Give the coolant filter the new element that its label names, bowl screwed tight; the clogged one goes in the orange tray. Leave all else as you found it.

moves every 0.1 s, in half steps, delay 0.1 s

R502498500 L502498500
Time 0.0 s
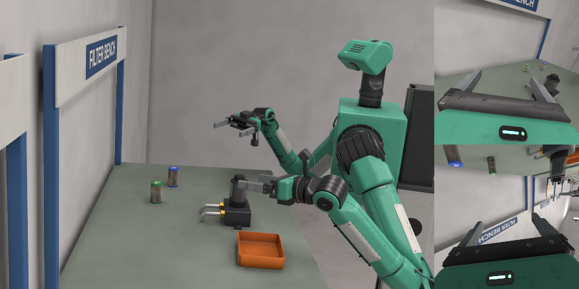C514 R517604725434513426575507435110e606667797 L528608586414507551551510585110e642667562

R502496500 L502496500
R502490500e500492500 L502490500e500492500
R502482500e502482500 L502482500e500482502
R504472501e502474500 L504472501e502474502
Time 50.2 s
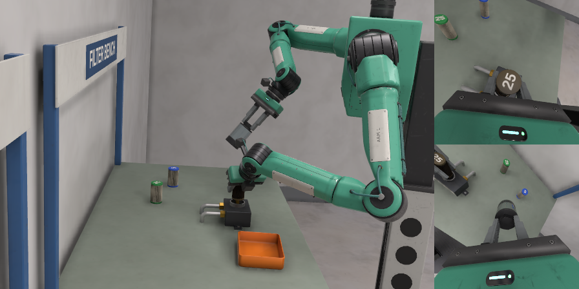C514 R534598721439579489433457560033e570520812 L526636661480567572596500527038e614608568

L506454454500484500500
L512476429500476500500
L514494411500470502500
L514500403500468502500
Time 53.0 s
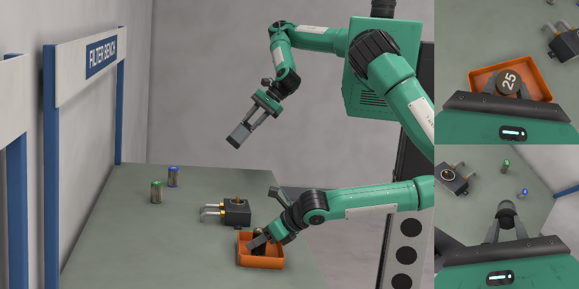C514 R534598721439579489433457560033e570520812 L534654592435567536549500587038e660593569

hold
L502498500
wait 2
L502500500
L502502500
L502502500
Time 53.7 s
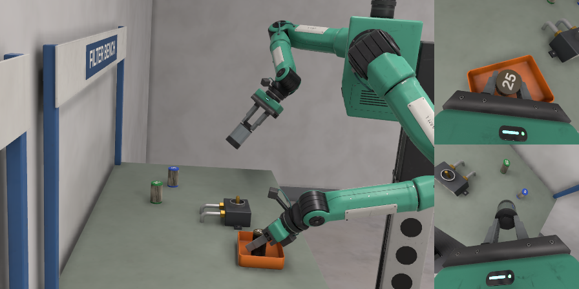C514 R534598721439579489433457560033e570520812 L534655592435567536549500587038e659593569

L502502500
L502504500
L502498500
hold
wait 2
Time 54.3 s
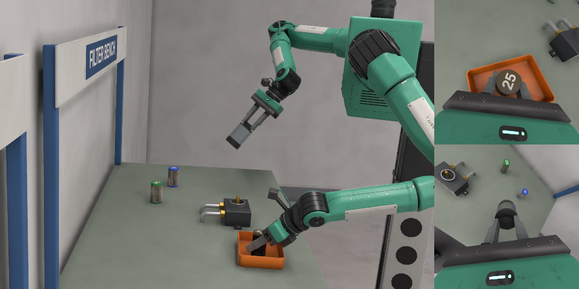C514 R534598721439579489433457560033e570520812 L534655592435567536549500587038e659593569

hold
hold
L502498500500500500522
hold
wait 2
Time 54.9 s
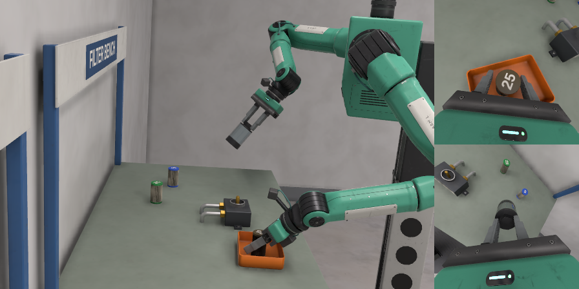C514 R534598721439579489433457560033e570520812 L534655592435567536549500587060e659593569

L502492500
L506476499
L511454495
L517428494
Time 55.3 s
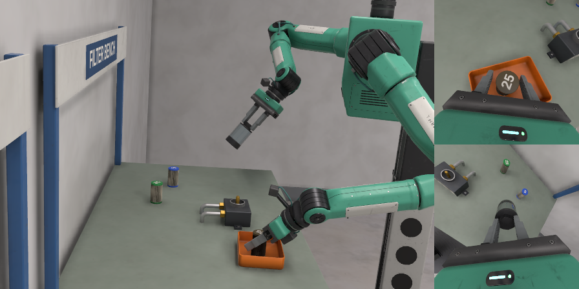C514 R534598721439579489433457560033e570520812 L534652592435567536549500587060e660592568

L517410496502502500500
L509404505502504500500
L491412519500508500500
L463440545500514500500
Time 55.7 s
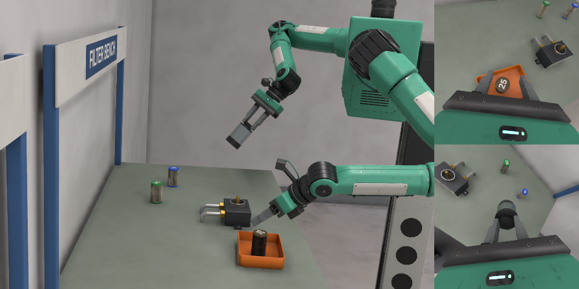C514 R534598721439579489433456560033e570520812 L536630593436567538552500586060e663585563

L440468566502518500503
L431486573502520502500
L431494573500520502500
L433494575502520500500
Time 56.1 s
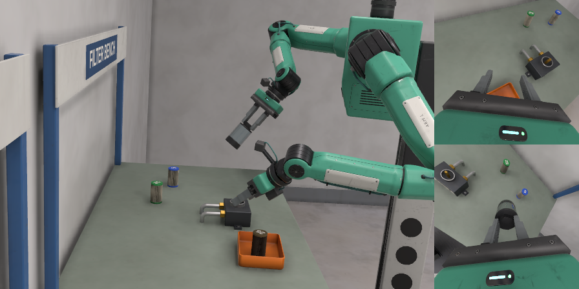C514 R533598721439579489433457560033e570520812 L523626606441566547562500578063e649592559

L433494573502520500500
L431494573502520500500e388536507
L431494573502520500500e389532515
L433494575502522500503e388526519
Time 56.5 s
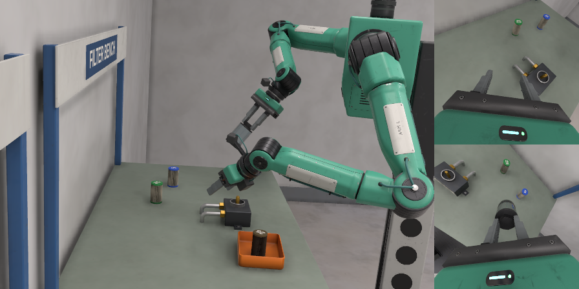C514 R534598721439579489433457560033e570520812 L505625625450566557575499566063e619602559

L433494573500520502500e389522525
L431494571500520502500e392518533
L433494571502520500500e393514540
L433492573502520500500e397510546
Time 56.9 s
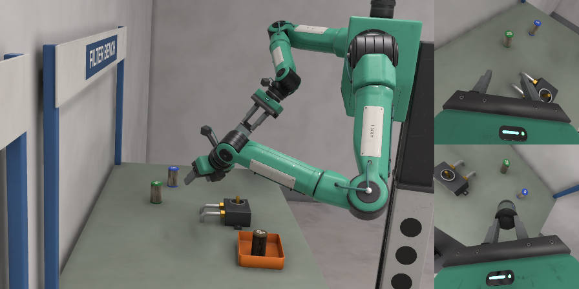C514 R534598721439579489433457560033e570520812 L492624639459565563584500555066e601605564

L431494573502520500500e398506552
L433494573502520500503e401500557
L433496571502520502500e407496560
L435502572502518502500e412492566
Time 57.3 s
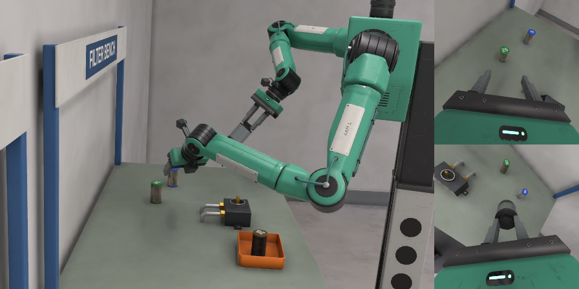C514 R533598721439579489433457560033e570520812 L476624656469565570591499541069e578606574

L440516568502516500500e420490568
L449538562502514500500e436492566
L463552547502510500500e457498559
L482548530
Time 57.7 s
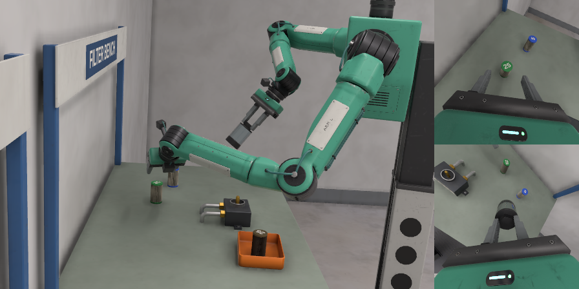C514 R533598721439579489433457560033e570520812 L462631672479564574596499528069e559605592

L496536514500500502500
L502518502
hold
L502498500500500500500
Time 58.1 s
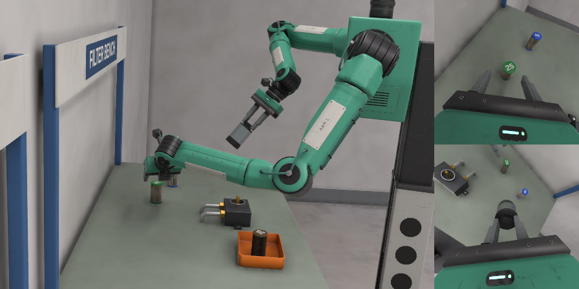C514 R534598721439579489433457560033e570520812 L461636674479564574596500527069e559605594

L502498500
L501502504
L500516514
L498530528500500500497
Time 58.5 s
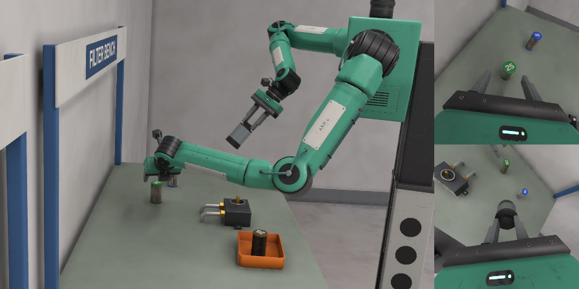C514 R534598721439579489433457560033e570520812 L461637674479564574596500527069e559605594

L497540538
L496546544498500500497
L496550544
L496546542
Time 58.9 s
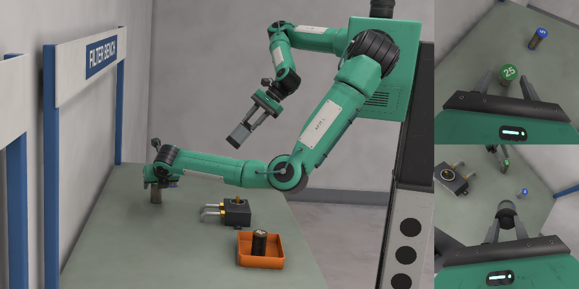C514 R534598721439579489433457560033e570520812 L459648685480564574596500527063e556606604

L497536534
L499526524
L501512510
L502502502
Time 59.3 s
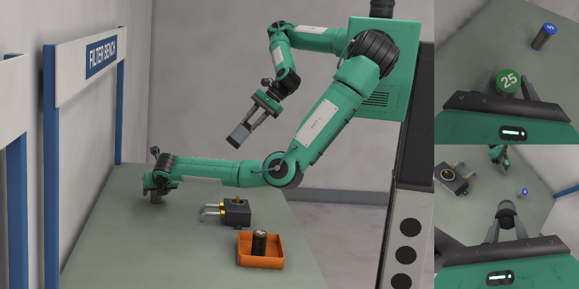C514 R534598721439579489433457560033e570520812 L459655690480564574596500527063e555606609

hold
L502498498500500500460
L502496498500500500460
L502496498500500500460
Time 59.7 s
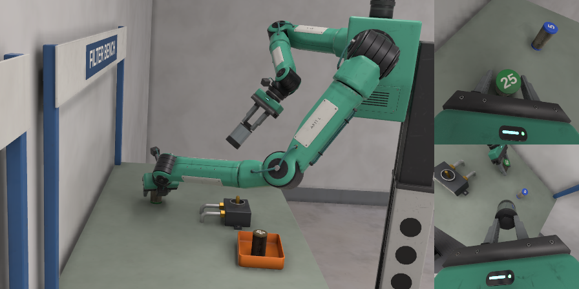C514 R534598721439579489433457560033e570520812 L459655690480564574596500527051e555606609

L502498500500500500490
L502498500500500500490
L502498500500500500490
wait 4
L502478498e501500504
L502454498
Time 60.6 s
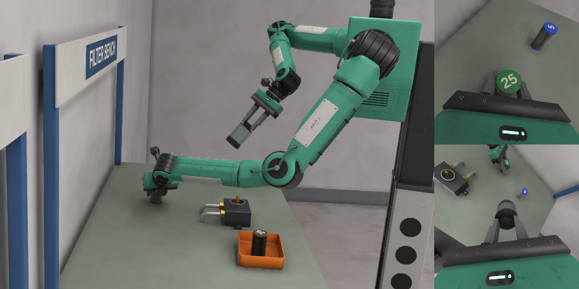C514 R534598721439579489433457560033e570520812 L459654690480565574596500527039e555606609

L500428500
L504410499
L517402494
L536408485e513502467
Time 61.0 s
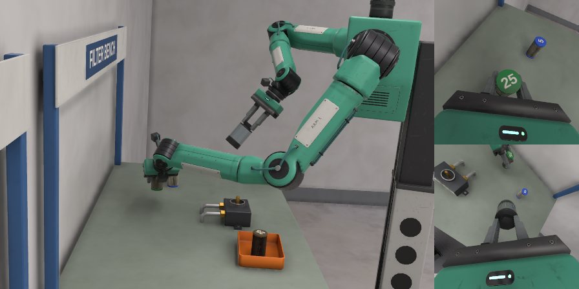C514 R534598721439579489433457560033e570520812 L459640690479565573596500527039e554605606

L564436475e536514459
L586466465e556520447
L594486461e567520443
L597498459500502500500e573518443
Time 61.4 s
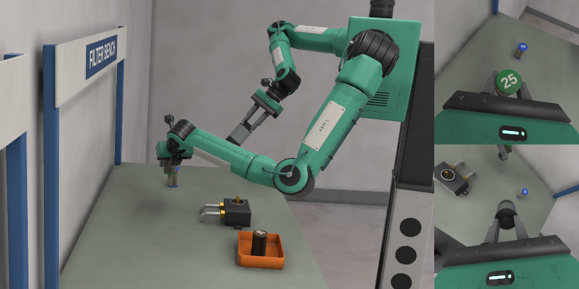C514 R534598721439579489433457560033e570520812 L474626684479564574596500528039e567609592

L599502459
L601502460
L599502459
L598502461500502500500e580498449
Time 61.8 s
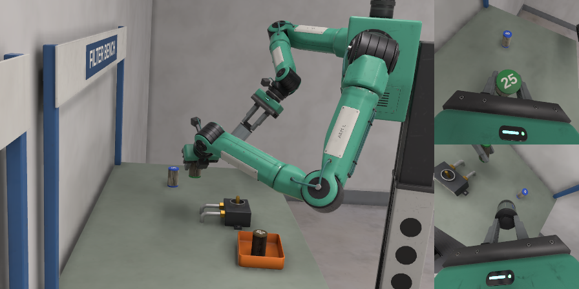C514 R534598721439579489433457560033e570520812 L496626674479564574596500528039e584610578

L598500461e584494451
L596502461e582486449
L588512464e579484453
L577524468e572482462
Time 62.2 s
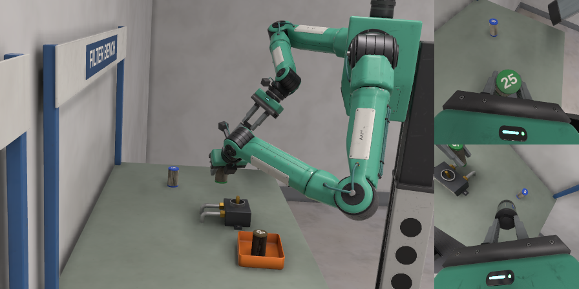C514 R534598721439579489433457560033e570520812 L514626666479564574596500527039e599609569

L549532481e549488481
L525534491
L508522497
L502506500498500500500
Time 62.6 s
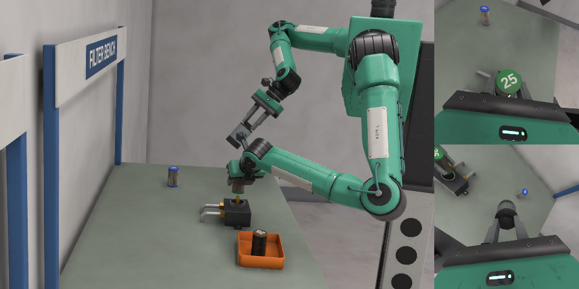C514 R534598721439579489433457560033e570520812 L526633661479564574596500527039e612606564

hold
hold
hold
L502500498
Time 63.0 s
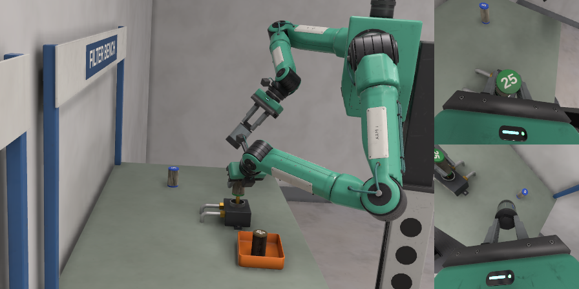C514 R534598721439579489433457560033e570520812 L525634661479565573596500527039e611606564

L502502498
L502502500
L502504500
L502506500
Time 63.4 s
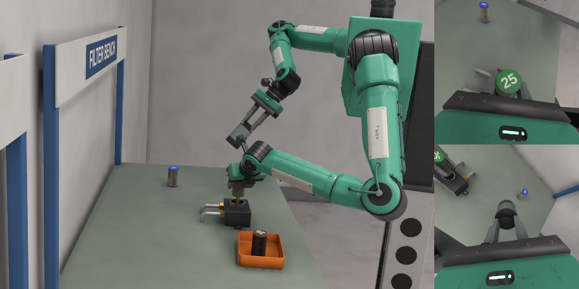C514 R534598721439579489433457560033e570520812 L525634661479565573596500527039e611606564

L502508500
L502510500
L502510500
L502510498
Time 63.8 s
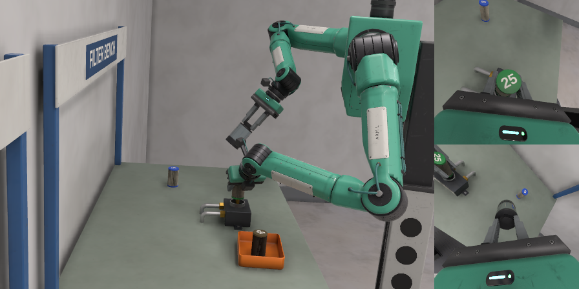C514 R534598721439579489433457560033e570520812 L525637661479565574596500527039e612606564

L502510498
L502508500
L502508500
L502508500
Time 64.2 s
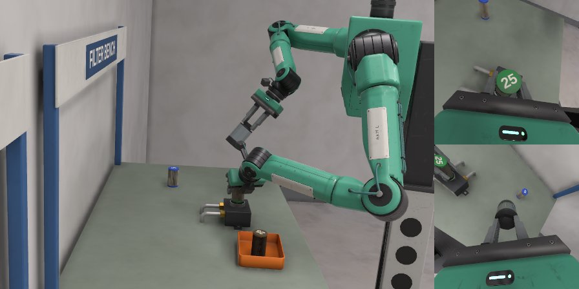C514 R534598721439579489433457560033e570520812 L525639661479565573596500527039e612606565

L502510500
L502510498
L502510498
L502510500
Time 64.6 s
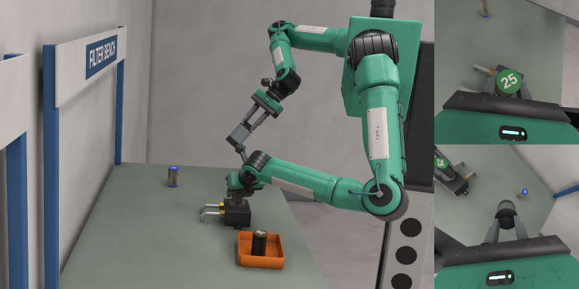C514 R534598721439579489433457560033e570520812 L525642661479565574596500527039e612606565

L502508500
hold
hold
L502498500500500500500
hold
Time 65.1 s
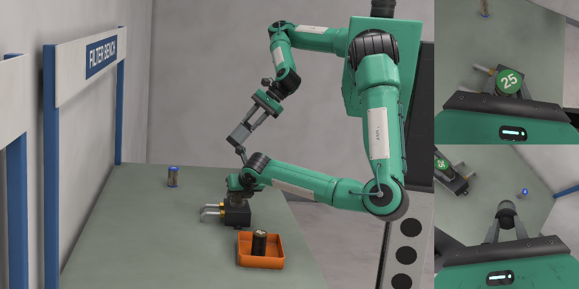C514 R534598721439579489433457560033e570520812 L525643661479564574596500527039e613606565

hold
hold
L502498500500500500523
hold
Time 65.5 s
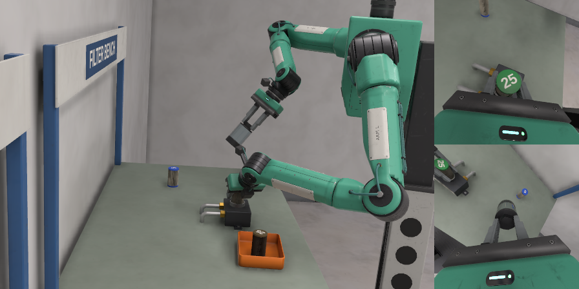C514 R534598721439579489433457560033e570520812 L525642661479564574596500527049e613606565

hold
hold
R502498498
R500498484501500496500 L503488494
R499498465501500490500 L506474489
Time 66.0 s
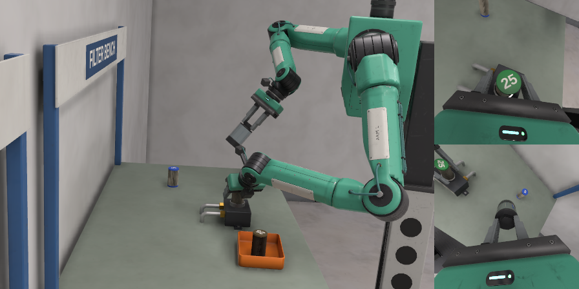C514 R533598720440579489433457560033e569520811 L526642661479564574596500527062e613606564

R494498439504500484500 L507452481
R490498416505500478500 L508432473
R489498404506500475500 L511420465
R490496402506500473500 L513416461500496500500e505470462
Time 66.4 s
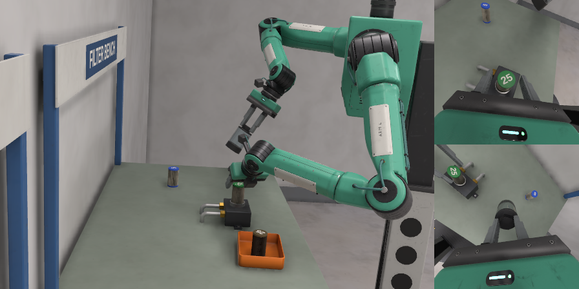C514 R531598705451587492427465559033e558517799 L527630656479564574596500528062e613603560

R491496402504500472500 L517430448500488500500e529468466
R491496402504500474500 L520452432500480500500
R491494402504500474500 L521472424500472502500
R491494402504500472500 L521488422500468502500
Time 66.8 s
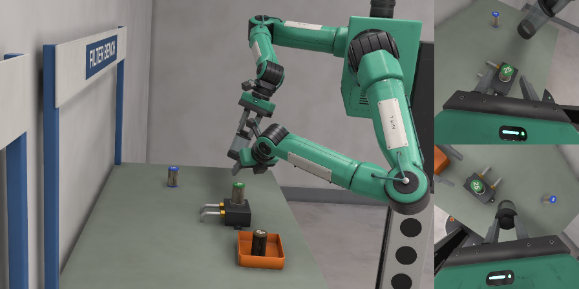C514 R529598683471596495421479558033e546516776 L530617642471564571592500539062e620595551

R491496402504500472500 L521496422500468500500
R491498406506500475500 L519498422500468500500
R491512418503500478500 L517500424500468502500
R493530432502500482500 L518500428500470502500
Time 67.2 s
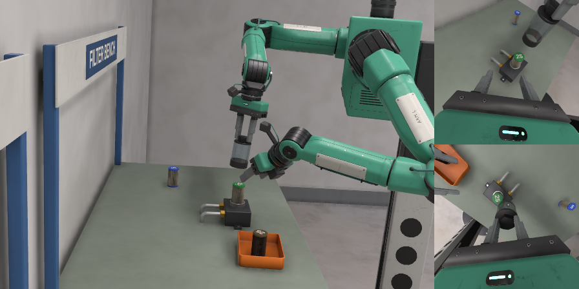C514 R526598661492600499419494558033e540519753 L534617624454564562580499560062e640587549

R498540459501500490500 L516498446500476500500
R500538484 L511498463498484500500
R500524498500500500500 L507500481498492500500
R502508502
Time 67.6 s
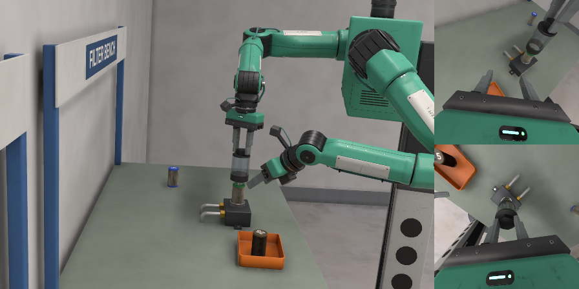C514 R526606653500600500418499558033e539527742 L536617613445564553570500572062e654583553

hold
hold
hold
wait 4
R504516503 L504498503
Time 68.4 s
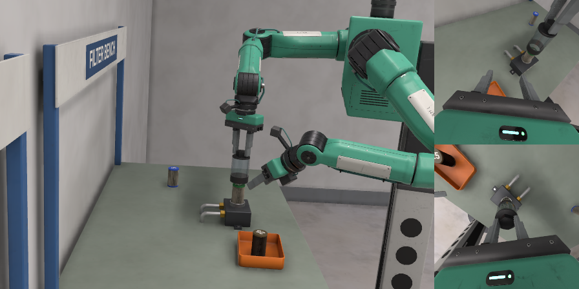C514 R526607653500600500418499558033e539527741 L536617613445564553569500572062e655583554

R504536503498500500500
R504550503 L502498502
R504554503
R504550501
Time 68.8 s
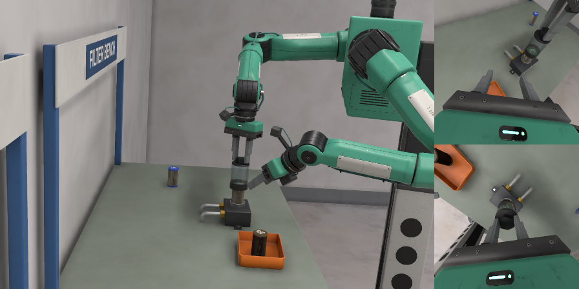C514 R526615653500600500418500558033e540534740 L536617613445564553569500572062e655583554

R504538501
R504524501500504500500
R504512503500512500500
R502508502500524500500
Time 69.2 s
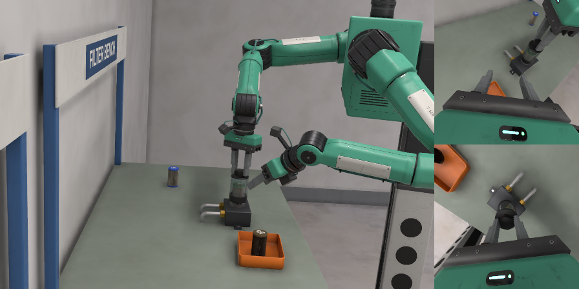C514 R526623653500600500420500560033e540538739 L536617613445564553569500572062e655583554

R502506502500534500500
R504506501500542500500
R504500501500550500500
R504500501500572500500
